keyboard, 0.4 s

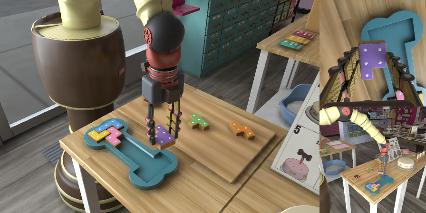R 12 478 544, 0 100 0, -83 0 -55, 50. Camera 569, 1 58 81, 100 -1 0

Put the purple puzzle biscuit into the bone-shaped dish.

> a29 f13 s46 q12 x6
